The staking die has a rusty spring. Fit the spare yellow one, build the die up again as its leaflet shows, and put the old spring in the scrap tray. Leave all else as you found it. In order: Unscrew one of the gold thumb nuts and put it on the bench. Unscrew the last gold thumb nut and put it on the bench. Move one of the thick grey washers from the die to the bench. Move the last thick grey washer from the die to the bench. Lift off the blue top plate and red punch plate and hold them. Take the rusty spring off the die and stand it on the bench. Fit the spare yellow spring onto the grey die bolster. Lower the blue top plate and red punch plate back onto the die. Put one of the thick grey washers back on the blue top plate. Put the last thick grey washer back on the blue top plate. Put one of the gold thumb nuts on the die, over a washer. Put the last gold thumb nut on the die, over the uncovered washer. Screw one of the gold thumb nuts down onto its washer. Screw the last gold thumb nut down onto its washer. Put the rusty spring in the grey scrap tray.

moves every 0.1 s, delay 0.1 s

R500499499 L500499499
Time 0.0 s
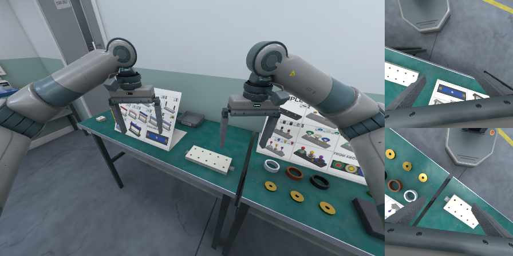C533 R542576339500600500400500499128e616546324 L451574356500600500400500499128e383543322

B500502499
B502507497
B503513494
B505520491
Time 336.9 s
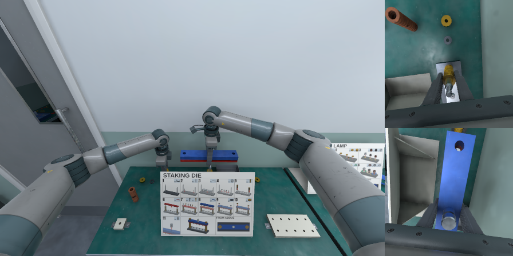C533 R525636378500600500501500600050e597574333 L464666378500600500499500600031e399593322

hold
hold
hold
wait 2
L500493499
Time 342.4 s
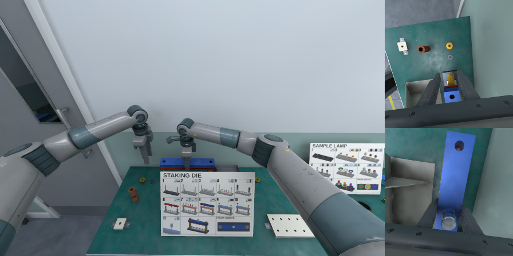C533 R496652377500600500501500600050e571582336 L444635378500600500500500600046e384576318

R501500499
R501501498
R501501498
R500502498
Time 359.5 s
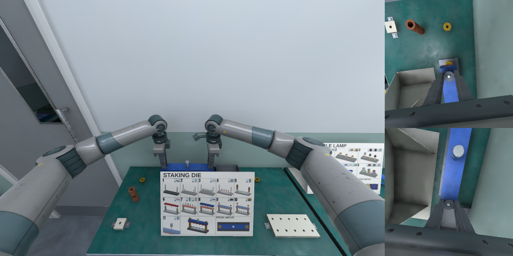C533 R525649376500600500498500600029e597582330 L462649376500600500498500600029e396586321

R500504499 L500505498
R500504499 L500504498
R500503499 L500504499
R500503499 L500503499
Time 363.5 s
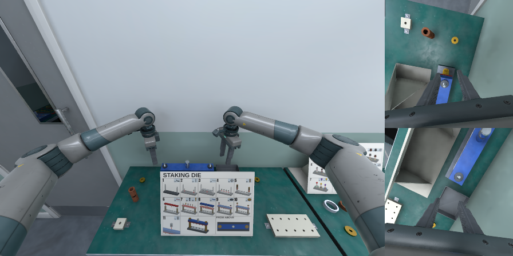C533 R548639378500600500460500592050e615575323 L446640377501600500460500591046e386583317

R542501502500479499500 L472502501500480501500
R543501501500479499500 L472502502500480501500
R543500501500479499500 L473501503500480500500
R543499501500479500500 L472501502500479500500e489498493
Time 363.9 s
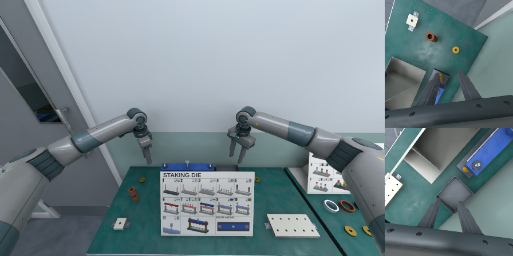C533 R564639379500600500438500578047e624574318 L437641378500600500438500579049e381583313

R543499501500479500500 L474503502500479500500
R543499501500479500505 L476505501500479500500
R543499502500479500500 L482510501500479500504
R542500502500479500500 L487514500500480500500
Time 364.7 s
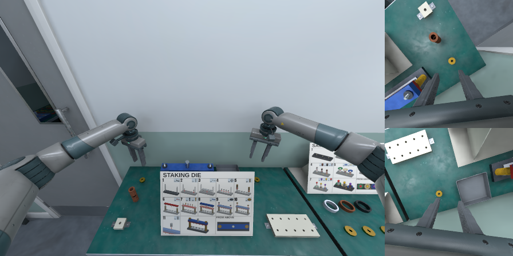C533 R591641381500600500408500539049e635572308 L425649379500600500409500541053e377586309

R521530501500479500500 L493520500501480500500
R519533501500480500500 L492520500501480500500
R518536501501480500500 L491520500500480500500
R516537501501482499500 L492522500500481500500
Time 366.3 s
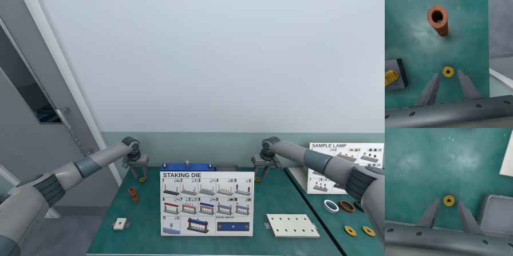C533 R603683382500600500400500498049e633590306 L421683380500600500400500498050e381603305

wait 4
R499500498500500500503 L500500497500500500497
R499501498 L501501496500500500507
R499503497500500500496 L501503495
R499505497 L501504495
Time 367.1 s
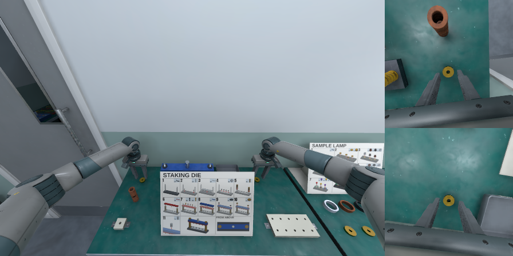C533 R603683382500600500400500498052e633591306 L421683380500600500400500498047e380603305

R500507497 L501506496
R500509498 L500508496
R500510499 L500509498
R500509499 L500509498
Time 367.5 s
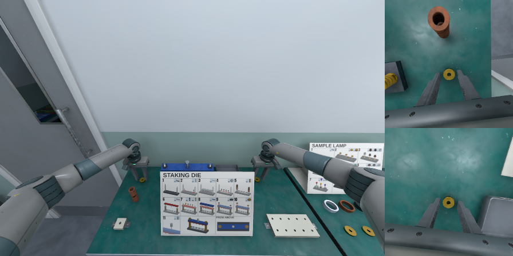C533 R603686382500600500400500498048e633592305 L421685379500600500400500498047e380604304

R500508499500500500503 L500508499
R499506499 L500507498
R499505499500500500496 L500505499
R500503499 L500503499
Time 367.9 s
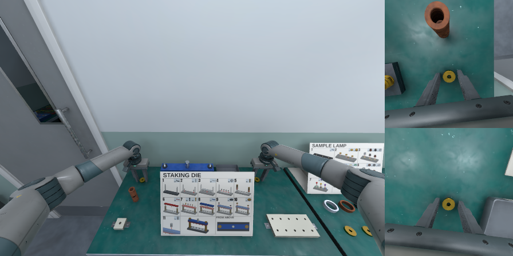C533 R603689382500600500400500498051e631594306 L421689378500600500400500498047e381606304

hold
hold
hold
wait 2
R500499499501500500496 L499500500500500500496
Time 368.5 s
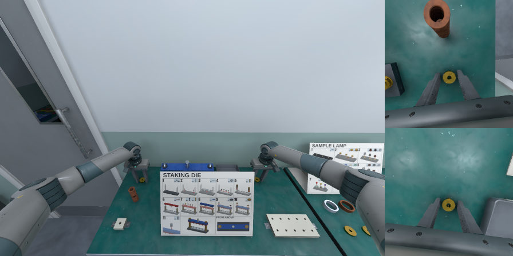C533 R603690382500600500400500498047e631594306 L421690378500600500400500498047e381606304

R501499498
R501499498500500500496 L499500500500500500496
hold
R500498499500500500496 L499499499501500500496
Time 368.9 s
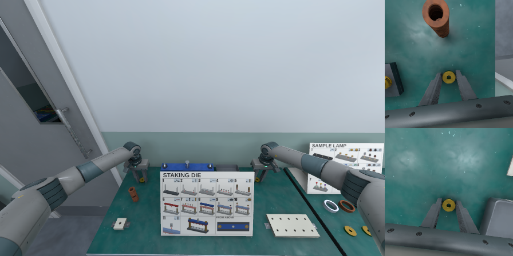C533 R604690381500600500400500498039e631594306 L421690379500600500400500498039e382606304

hold
R499498499500500500496 L500499499500500500496
L500499499
R500499499500500500496 L500499499500500500496
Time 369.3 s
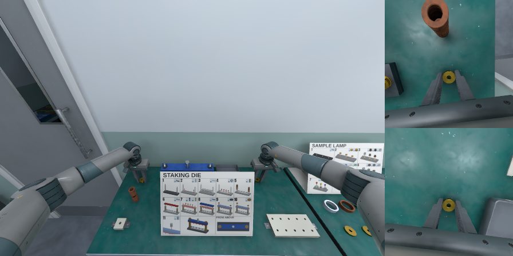C533 R603690381500600500400500498033e631594306 L421690379500600500400500498034e382606304

L500499499
hold
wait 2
R499492499 L500493499
R499485499 L500485498500499500500
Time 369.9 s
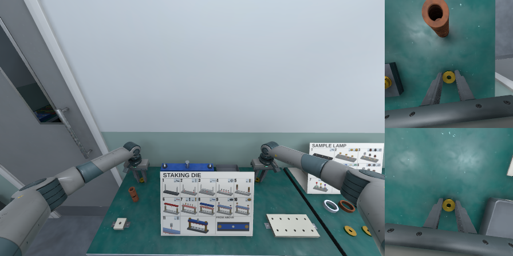C533 R604690382500600500400500498033e631594306 L421690379500600500400500498033e382606304

R500473499 L500471498500498500500
R501464499 L499461498500498500500
R501455499 L500452499500497500500e493479506
R501451499 L500447499499497500500e494476508
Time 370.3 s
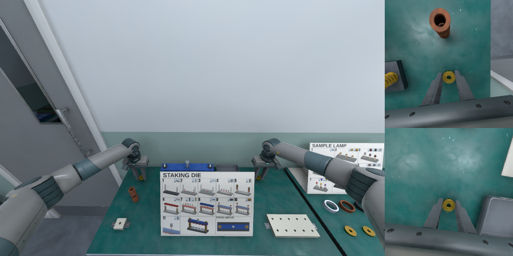C533 R604681381500600500400500498033e635589304 L421680378500600501400500497033e378601304

R501449499 L501445500499497500500e495475508
R500449499 L500444500499497500500
R498449499 L500443499500497500500
R497449500500500499500 L500444498500496500500
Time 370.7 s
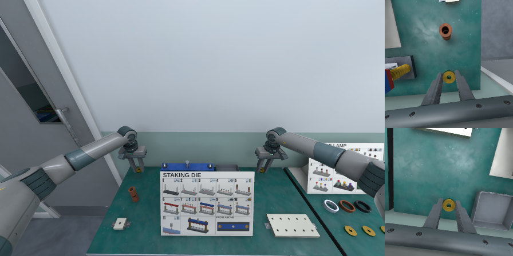C533 R604665382500600500400500498033e638582304 L421663379500600500400500493033e376594306

R497449500 L500447497500496500500
R498450499 L502452497499495500500
R493456498500499500500e499480505 L508466497499491500500
R485464497500498500500e496483507 L515479497499487500500
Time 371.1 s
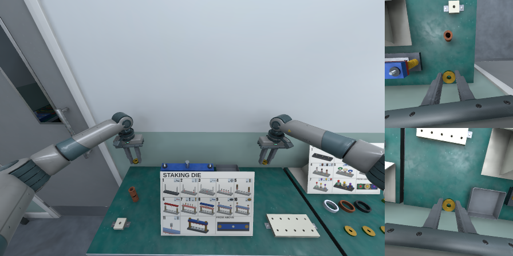C533 R603648382501600501400501498033e639575304 L421644378500600501401500488033e374587307

R471477496500495500500 L521490497500484500500
R459488496499493500500 L523495497500482500500
R453495496499492500500 L523498497500481500500
R450498497500492500500 L523498497500481500500
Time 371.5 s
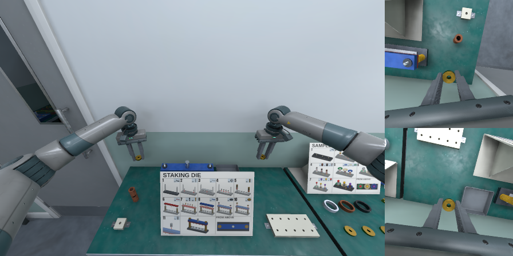C533 R595638381501600501400501493033e637571307 L428639378500600500405500470033e377586310

R450499497500492500500 L523498496500482500500
R450499496500492501500 L524498496500482500500e514501510
R450498495500492501500 L525498497500482500500e513496510
R451498495500492501500 L524497497500481500500e512491511
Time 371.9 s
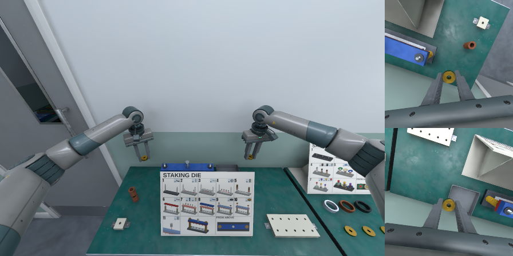C533 R577638380501600500401501483033e630571313 L436639377500600500414499449033e382587313

R452498495500492500500 L524497497500481499500e513494510
R451499495500491500500 L524497497501481499500e515498510
R450498496500491500500 L524497496500482499500
R449498496500492500500 L524498496500482500500
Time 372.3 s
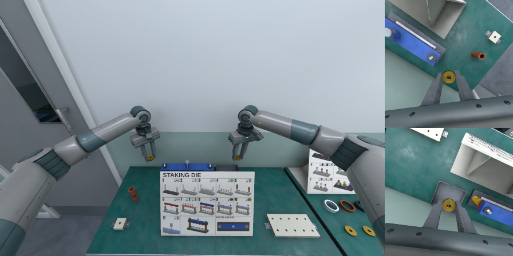C533 R558638378501600500404501472033e619572321 L446638376500600500430500428033e387585317

R449498495500492501500 L524497497500482500500e517498510
R449498495500492501500 L524497497500481500500e515492511
R451498495500492501500 L524497497500481500500e515492510
R454500496500492500500 L523499496500482500500
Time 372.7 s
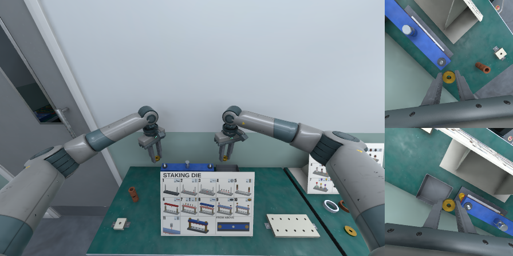C533 R542638377500600500407500464033e610573326 L454638376500600500446500416033e391585319

R462506497501493500500 L520505497500485500500
R471513497501495500500 L515513497500489500500
R484517498 L509517498
R493516499 L505516499501497500500
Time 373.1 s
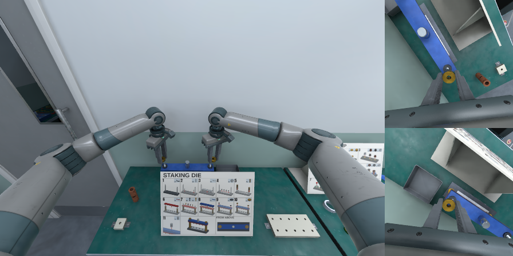C533 R528640376501600500410501456033e600574330 L461640375500600499463499407033e396585322

R499511498 L501510499501499500500
R500504498
hold
L500499499
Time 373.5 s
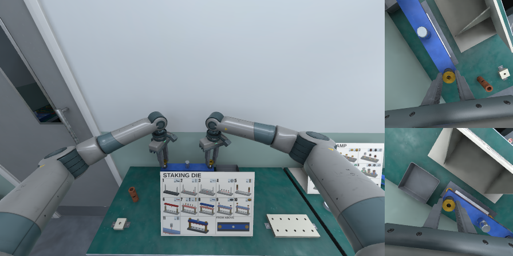C533 R526645376500600500411500455033e598577330 L462645375500600500466500406033e397588321

hold
hold
hold
hold
L501498499
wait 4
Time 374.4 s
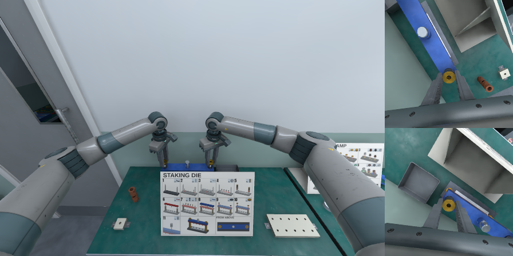C533 R526645376500600500411500455033e598577330 L462645375500600500466500406033e397588321

R500499499
R499500498 L500500498
R499501498 L500501498
R499502498 L499502498
R500502498 L499501499
R500502498 L500501499
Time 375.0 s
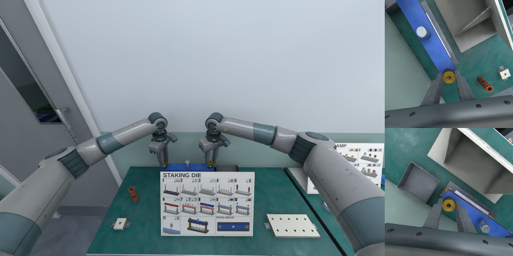C533 R526646376500600500411500455033e598577330 L462646375500600500466500406033e397589321

R500502498 L500501499
L501502499
R500502499 L500502499
R499502499 L500503498
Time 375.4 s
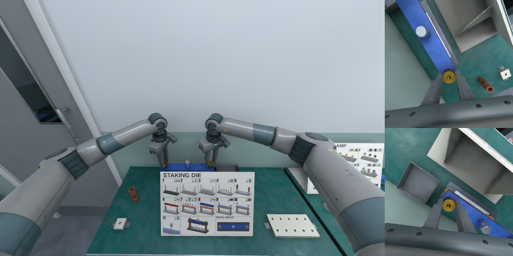C533 R526646376500600501411500455033e598577330 L462646375500600500466500406033e397589321

R500499499 L500499499
hold
hold
hold
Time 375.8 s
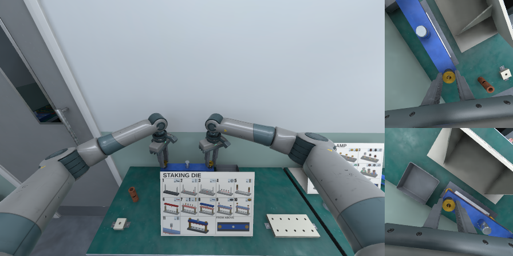C533 R526647375500600500411500455033e598578330 L462646375500600500465500406033e397589321

L500498498
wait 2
R499500499
R499501499
R499503499
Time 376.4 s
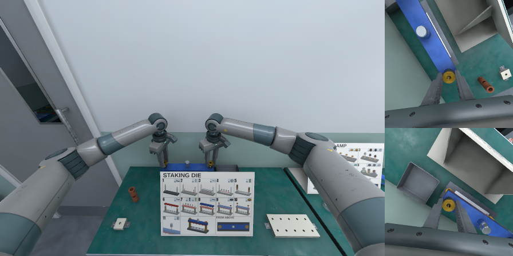C533 R526647375500600500411500455033e598578330 L462646375500600500466500406033e397589321

R499503499500500500500
R499503499
hold
R499501499
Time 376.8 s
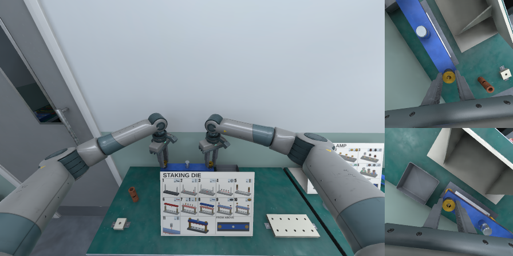C533 R526648376501600500410501455033e598578330 L462646375500600500466500406033e397589321

R499501499
hold
R499501499
R499502499
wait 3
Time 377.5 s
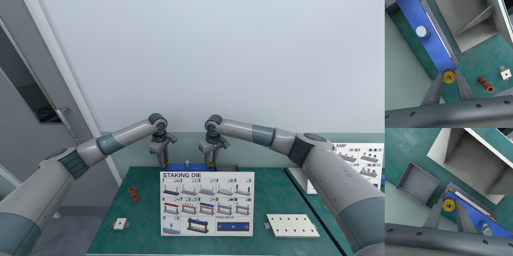C533 R526648376501600500411501455033e598578331 L462646375500600500466500406033e397589321

R500503498
hold
R500502498
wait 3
R500502499
R500502498
R500502497
hold
R499503497
R498503498
hold
R499502498
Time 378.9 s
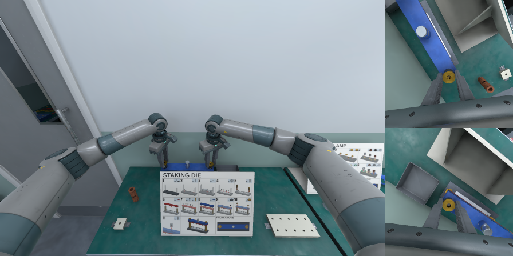C533 R526648376501600501410501455033e598578330 L462646375500600500466500406033e397589321

R499502499
R498502500
R499502500
R500502500
hold
R501502500
hold
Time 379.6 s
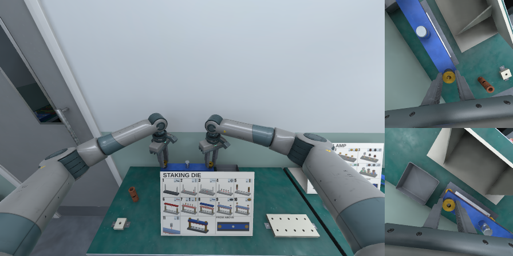C533 R526648376501600500411500455033e598578331 L462646376500600500466500406033e397589321

R502502499
R502502498
hold
R501503498
R501503497
R501503496
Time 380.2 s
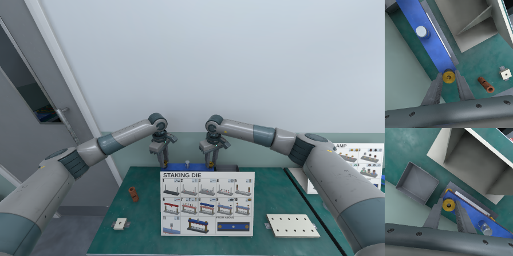C533 R526648376500600500411500455033e598578330 L462646375500600500465500406033e397589321

R501502496
R500502496
R499503496
hold
R498503496
hold
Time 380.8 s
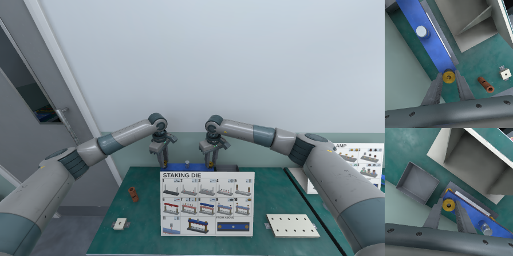C533 R526648375501600501410501455033e598578330 L462646375500600500466500406033e397589321

R498502497
R497502498
hold
R498503499
hold
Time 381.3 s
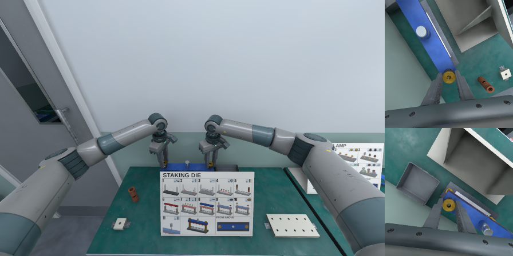C533 R526648376501600500411501455033e597578331 L462646375500600500466500406033e397589321

R498502500
hold
R499502500
R500502500
hold
R501502500
R501502499
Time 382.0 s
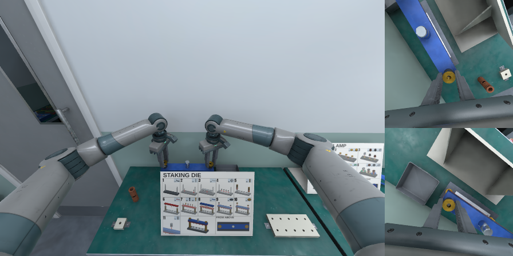C533 R526648376501600500411501455033e597578331 L462646376500600500465500406033e397589321

hold
R501502498
R502503497
R501503497
hold
R500502497
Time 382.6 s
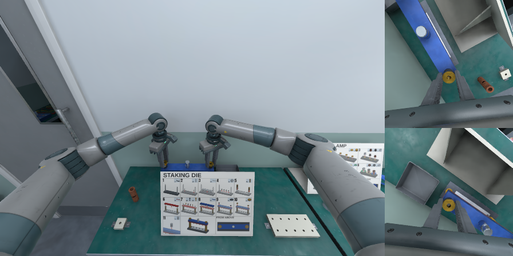C533 R526648376500600501411501455033e598579330 L462646375500600500465500406033e397589321

hold
R500503497
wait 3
R501503497499501500500
R500503497499502500500
R500503497499501500500
R501502497500498500500
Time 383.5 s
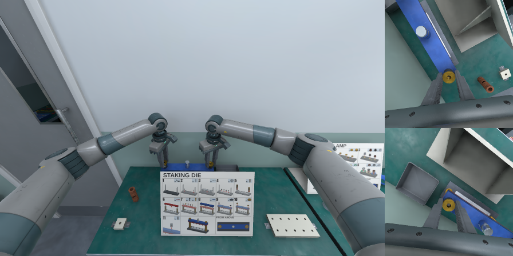C533 R526648376500600501410500456033e598579330 L462646375500600500466500406033e397589321

R501503497500496500500
R500503497499498500500
R501503497499501500500
R501503497499504500500
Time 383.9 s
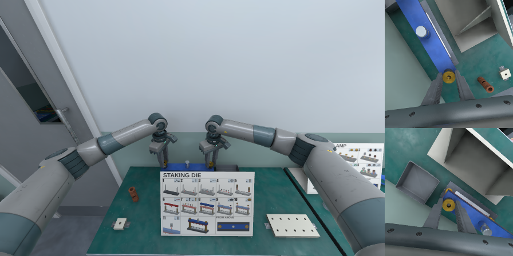C533 R526648376500600501411500454033e598578330 L462646375500600500466500406033e397589321

R500502497
R500503497499499499500
R501503496499496499500
hold
